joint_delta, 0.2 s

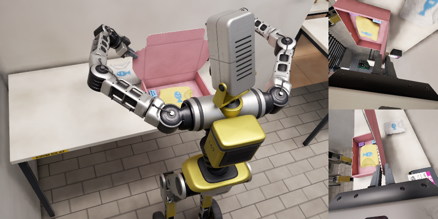R joints 104 39 -110 59 -31 77 -82, 561 -183 264, -3 71 -71, 100 4 0, 10. L joints 107 49 -112 66 -32 76 -80, 540 236 262, 3 -71 -71, 100 4 0, 10. Torso joints 415. Base. Camera -539 495 1196, 59 -25 -77, -28 -95 9

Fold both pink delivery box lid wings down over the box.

R496498501505499492502500 L496497501503499492501500 B500500500
